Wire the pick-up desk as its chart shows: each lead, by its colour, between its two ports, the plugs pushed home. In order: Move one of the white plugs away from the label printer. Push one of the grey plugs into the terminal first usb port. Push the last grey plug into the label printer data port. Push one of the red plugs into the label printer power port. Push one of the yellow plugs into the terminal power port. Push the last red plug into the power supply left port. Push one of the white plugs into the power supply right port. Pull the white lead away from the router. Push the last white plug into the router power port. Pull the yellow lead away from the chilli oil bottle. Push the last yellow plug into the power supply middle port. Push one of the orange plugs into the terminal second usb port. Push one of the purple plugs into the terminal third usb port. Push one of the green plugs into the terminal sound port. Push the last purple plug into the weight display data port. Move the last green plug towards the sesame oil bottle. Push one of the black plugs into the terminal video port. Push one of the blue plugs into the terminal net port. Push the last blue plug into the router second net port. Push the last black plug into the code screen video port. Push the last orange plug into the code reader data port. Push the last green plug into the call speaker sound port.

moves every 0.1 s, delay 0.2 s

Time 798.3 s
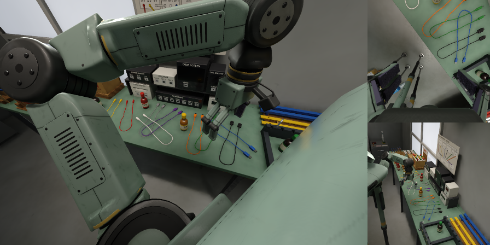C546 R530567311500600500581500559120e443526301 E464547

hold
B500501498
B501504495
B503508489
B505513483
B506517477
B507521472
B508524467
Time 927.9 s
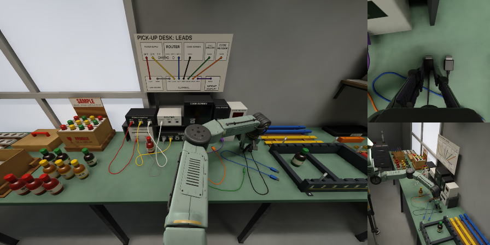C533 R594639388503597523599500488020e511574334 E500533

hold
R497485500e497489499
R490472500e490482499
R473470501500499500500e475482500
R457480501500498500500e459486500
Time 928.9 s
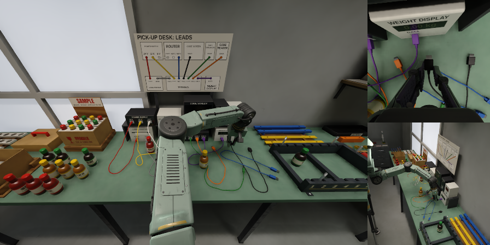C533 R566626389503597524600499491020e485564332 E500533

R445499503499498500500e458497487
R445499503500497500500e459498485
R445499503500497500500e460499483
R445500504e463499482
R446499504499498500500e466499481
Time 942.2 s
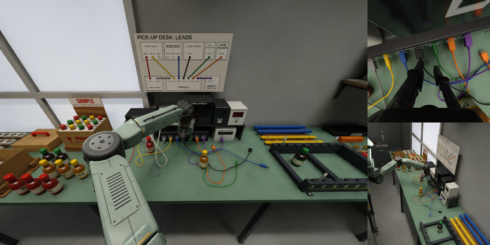C533 R510627395507597522594500467023e445567314 E500533

R552501483500525499500e517505513
R551500482500525500500e521504515
R550500483499525500500e523504515
R552500482499526500500e526505516
R550500483500525500500e527504515
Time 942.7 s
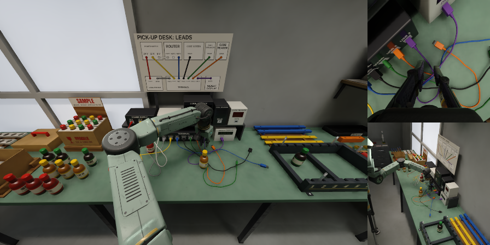C533 R534627386516597517573501431023e452569320 E500533

R551500483500525500500e530505515
R550500484500525500500e532504514
R552500483500526499500e535505514
R551499483500525499500e537506513
R550499483500524500500e539505511
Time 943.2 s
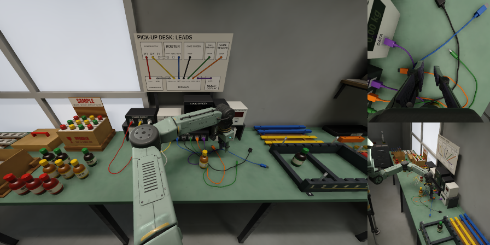C533 R562627377521597508533500406023e468571328 E500533

R552500482500525500500e544504510
R552500483500525500500e547505508
R550500483500525500500e547505505
R549500482500525500500e547505502
R544500484501522499500e542504500
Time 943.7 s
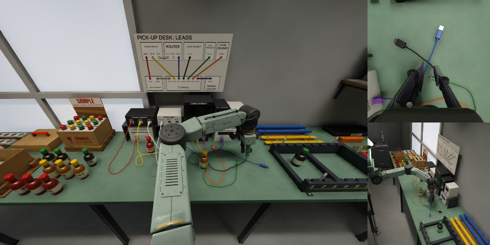C533 R589626368522597497487500401023e490574334 E500533

R535500487501517499500e534500498
R520500493501510500500e521499498
hold
hold
hold
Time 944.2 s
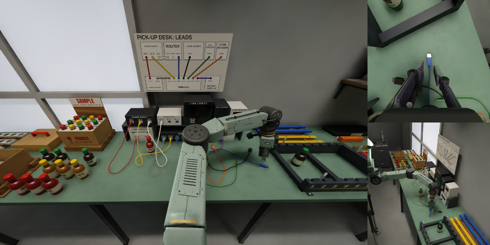C533 R607626362520598491457500410023e511575334 E500533

R501514498500499499500
R502528497499498499500
R501532498
R501526499500499500500
R501514499
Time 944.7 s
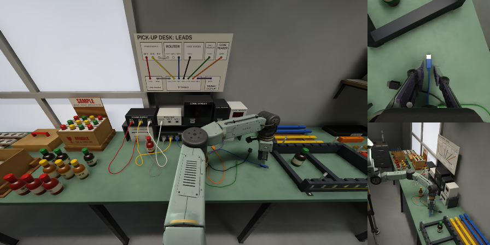C533 R607636361521597490459500409023e510580334 E500533

R500505500
hold
R500501500500500500477
hold
hold
hold
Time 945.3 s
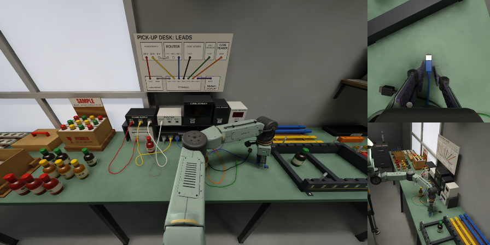C533 R607639361521597491460500409023e510582335 E500533

hold
hold
hold
hold
R498485500500499500500e498489500
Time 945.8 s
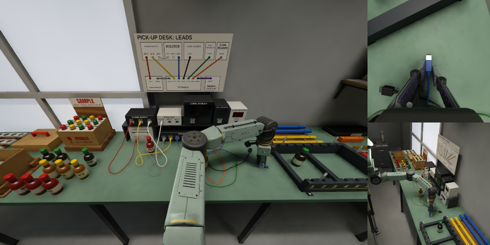C533 R607639361521597491460500409014e510582334 E500533

R494470501500497500500e494481500
R484461504500492500500e483479500
R473462506499487500500e474479500
R466463508499484500500e468479499
R463463508500483500500e465479497
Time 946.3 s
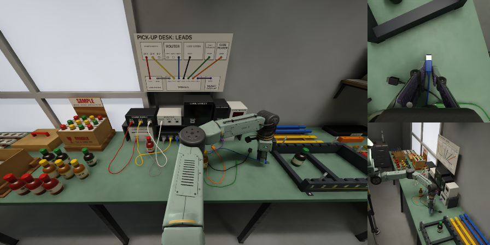C533 R604629362522597492465501406014e506576335 E500533

R461463508500482500500e465479495
R461465509499481500500e467479493
R460468510499480500500e467481491
R458470513500479500500e467482490
R456478515499478500500e468485489
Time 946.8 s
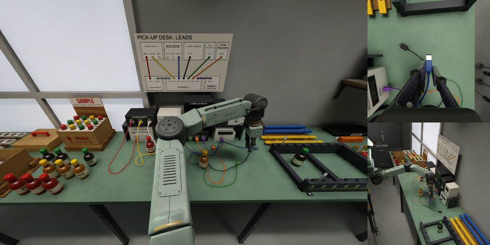C533 R585609366524597500496500400014e488565332 E500533

R454483518499477500500e468486487
R453487520500477500500
R452489520500476500500
R451490521500475500500e472491485
R451491520500475500500e475490485
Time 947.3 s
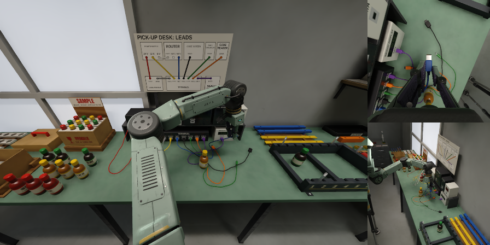C533 R558597375522597510541500409014e466557324 E500533

R450493518500475501500e476490484
R449495516500475500500e476492483
R450499513500476500500e476494482
R448502511500475500500e475495481
R448504508500475501500e476496481
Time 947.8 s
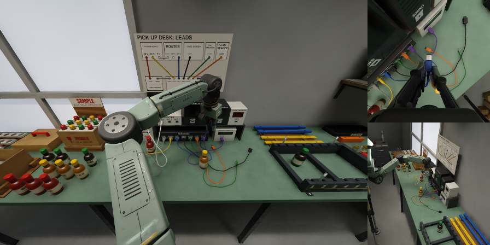C533 R531593385516597519578499437014e453552315 E500533

R447505507500475501500e478497481
R447507505500475500500e478506484
R449508505500476500500e479513487
R452509509500478501500
R461508515500482501500
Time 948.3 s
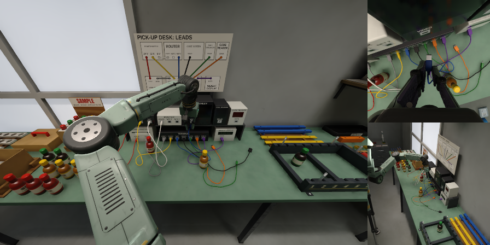C533 R506596389507597524597499474014e443552308 E500533

R477506521500489501500
R492504524
R499503517
R501501507501500500500
hold
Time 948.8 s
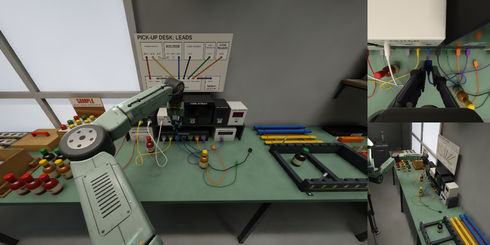C533 R489599398500597524600500501014e442557309 E500533

hold
hold
hold
R500500504499499500500
R500500508498497500500
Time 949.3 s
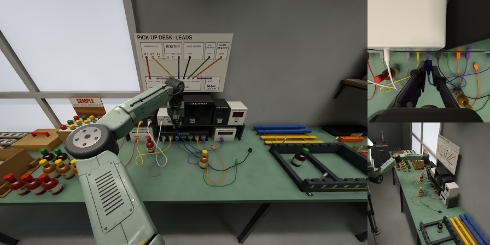C533 R490600399500597525600500501014e442557309 E500533

R501500510
R500500510
R500499509e506497503
R500500509
R500500509
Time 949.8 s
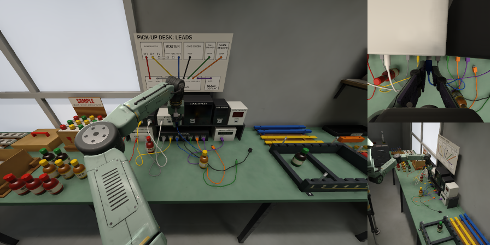C533 R490599403500597523600500503014e446557312 E500533

R500500510
R500500508
hold
R500500502
R500500499
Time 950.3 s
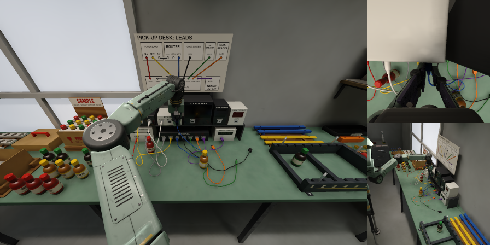C533 R490599405499598521600500503014e448557314 E500533

hold
hold
R500499499500500500514
R500499499500500500512
hold
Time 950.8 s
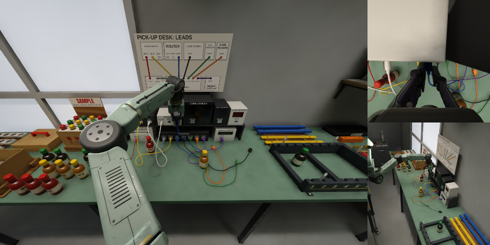C533 R490599405499597523600500503014e447557313 E500533

R500500500
R501499499
R506489494500501500500
R513481488500503500503
R529490488500506500500e506491501
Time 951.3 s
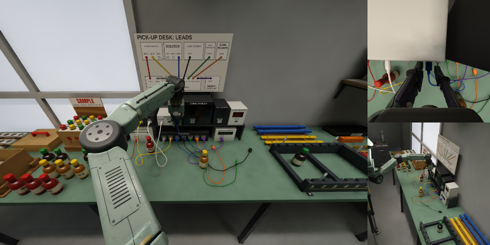C533 R490599404499597523600500503026e447556312 E500533

R544505490500508500500
R552515492500509500500
R553517493500510500500
R553516493500510500500e521504515
R552515492500510500500e522502514
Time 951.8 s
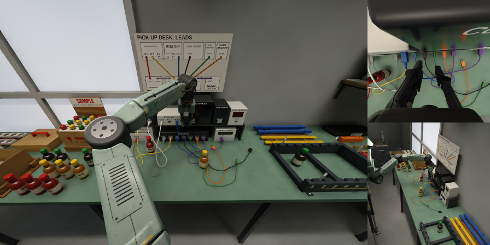C533 R507598399502597523600500492029e451555315 E500533

R553515492500510500500e524506515
R554516493500510499500e526509516
R552516493500510499500e527508515
R554516492500511500500e531508515
R554517492500510500500e533509514
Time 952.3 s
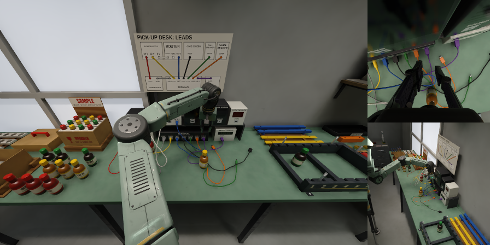C533 R538607395507597522596500472029e467559325 E500533

R554517492500510500500e535510513
R552517492500510500500e535509511
R551515493500510499500e536510510
R551515493500510499500e537511508
R553516492500510500500e541511506
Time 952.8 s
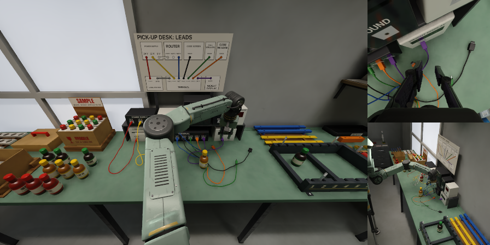C533 R567616390510597520589500454029e486564332 E500533

R552516492501510500500e541510504
R552515492501510499500e541511502
R545514494500508499500e539510500
R538512495500507500500e535508498
R522506497
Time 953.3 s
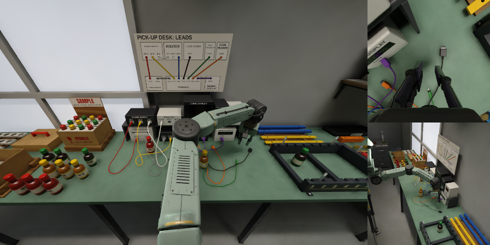C533 R595624387514597518579500439029e509570334 E500533

hold
hold
hold
R501514502500497499500
R502528504500495499500
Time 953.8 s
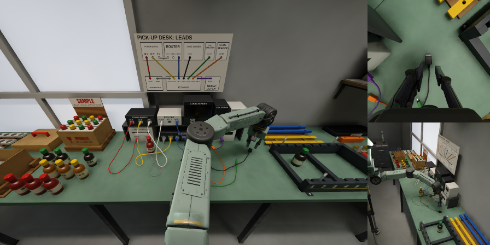C533 R603627385514597517576500435029e514571333 E500533

R502532504500496500500
R501525502
R500514500500499500500
hold
hold
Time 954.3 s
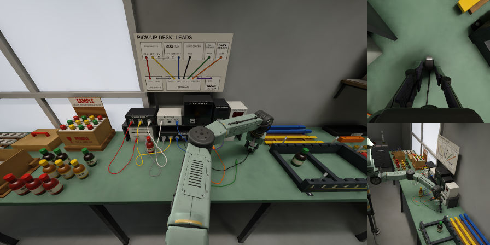C533 R603638387514597518579500439029e515577334 E500533

R500502501500500500471
hold
hold
R501501499
hold
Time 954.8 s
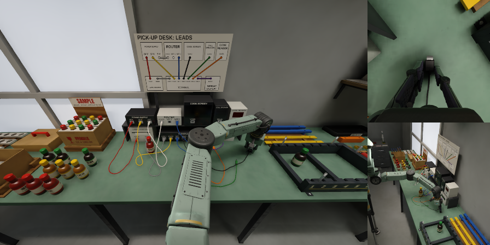C533 R603639387513597518580500440021e515578334 E500533

hold
hold
hold
hold
R500486499e498489499
R498469497500499500500
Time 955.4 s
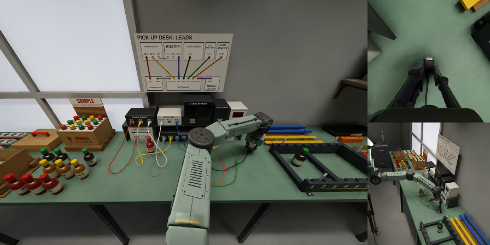C533 R603639387514597518580500440020e515578334 E500533

R492456493500498500500
R488455487500497500500
R485454484500495500500e482473498
R482454483500495500500e480470496
R475456485499494500500e476472495
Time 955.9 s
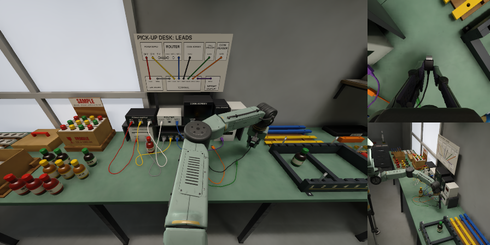C533 R600623384514597519581500442020e511569333 E500533

R467461489499492501500
R458470497499491501500
R452479504499490500500
R448486508499490500500e460490493
R447489510499490501500e462490491
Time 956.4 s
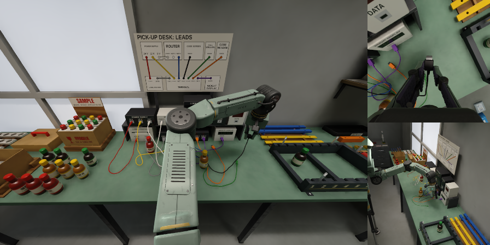C533 R583601378511597521589500454020e492555330 E500533

R448491510500489501500e464493490
R448493510500489500500e464496489
R447495510500489500500e465497488
R448497510499490500500e468498488
R448501510499490501500e469500487
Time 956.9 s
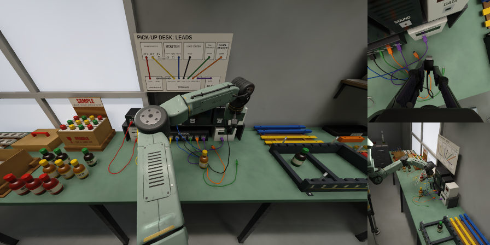C533 R558596382507597522596500471020e475552326 E500533

R449504509500490501500e470502487
R448505510500489500500e470503486
R448505511500489500500e473503486
R454506516500491500500e481504490
R463506521500493501500
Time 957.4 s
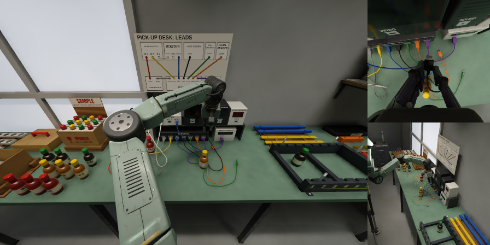C533 R530597387503597523599499490020e458553319 E500533

R479504525500496501500
R492503526500498501500
R500501517
R501500506
hold
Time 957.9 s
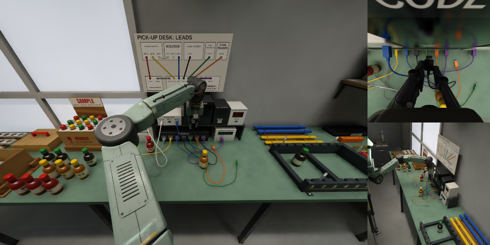C533 R514599399500598522600500501020e455556318 E500533

R500500500
hold
R501500501
R501500505499497499500
R501501509499495500500
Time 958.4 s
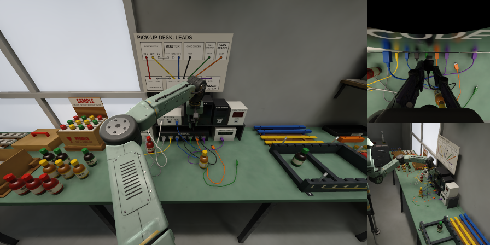C533 R514599400500597523600500501020e456556319 E500533

R501501510
R501500509500499500500
R500500510
R501500511e506498502
hold
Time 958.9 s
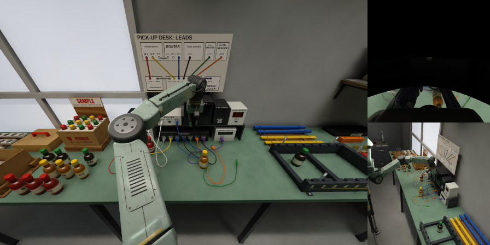C533 R514599404499598520600500506020e461557322 E500533

hold
R501501502
R501501499
hold
R501500499
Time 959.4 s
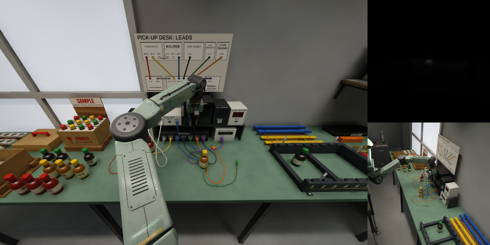C533 R514599405499598521600500506020e461556322 E500533

hold
hold
R501500499500500500514
R501500499500500500512
hold
hold
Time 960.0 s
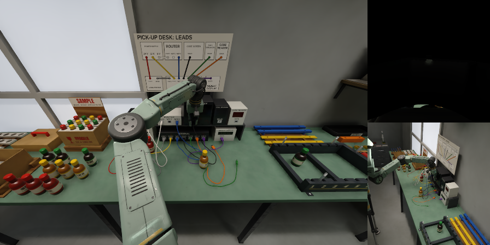C533 R514599405499598522600500506024e460556321 E500533

R501494497
R503483492
R513478489500497500493
R528483489500493500500
R541491489500491500500e524489507
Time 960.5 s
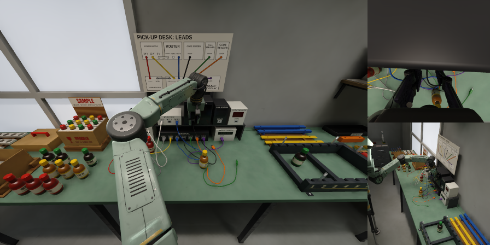C533 R515595402499598522600500506031e460554320 E500533

R545499490500491500500e527491508
R543510491500491500500e527498510
R536525493500492500500e520508510
R527538495500494500500e512514509
R520544497501496500500e506518508
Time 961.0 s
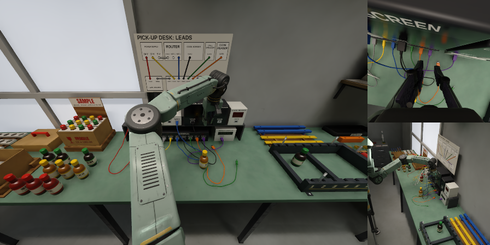C533 R538596397495598521597500523025e474551325 E500533

R516547497501497500500e504520508
R514547497500497500500e505521508
R513543497500497499500e505520507
R510536498500498499500e504517505
R506525499500499500500
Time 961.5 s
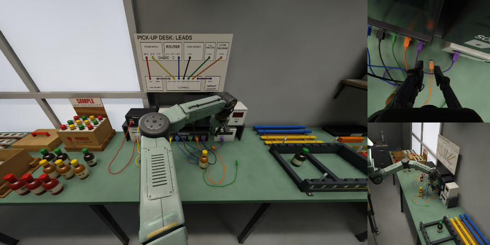C533 R546619395493597521596500529025e477560329 E500533

R503511499
hold
hold
hold
R499514501
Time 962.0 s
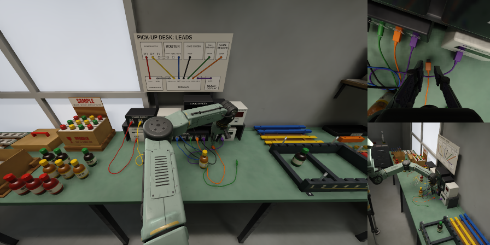C533 R549627395493597521595500531025e478565331 E500533

R499527502500501500500
R499530501
R500525500e499509501
R500515500
hold
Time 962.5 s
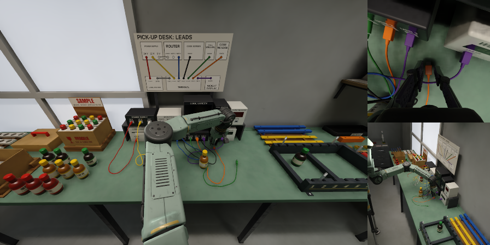C533 R548638395493597521595500530025e478570331 E500533

R501501497
R502501493
R503501491
R503501491
hold
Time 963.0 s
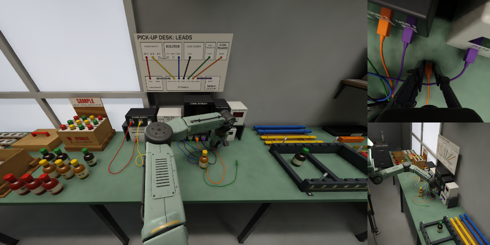C533 R549639393493597522595500530025e477570331 E500533

hold
R500501499
R500501499500500500475
hold
hold
hold
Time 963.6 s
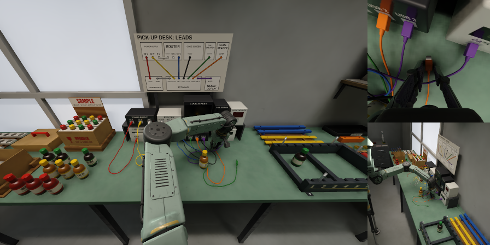C533 R549639392493597522595500530024e477570331 E500533

hold
hold
hold
hold
R500487501
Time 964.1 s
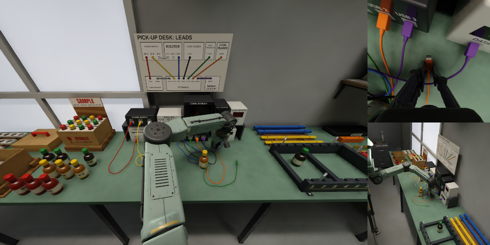C533 R549639392493597522595500530016e477570331 E500533

R501471502500501499500
R504460505500502500500e506481498
R510457507500503500500e513479499
R521460504500505500500e520483501
R530462501500508500500e526485502
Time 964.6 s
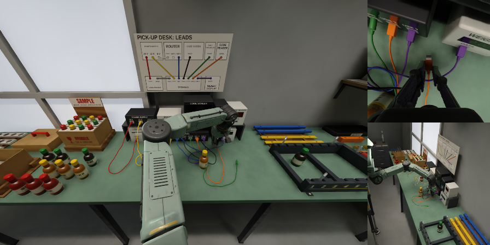C533 R550629393494597522596500528016e478566330 E500533

R537466498501509500500e531486502
R539470497501509500500e532489501
R540471496501510500500e533490500
R538472497501509500500e534490499
R535476503501508500500e536493498
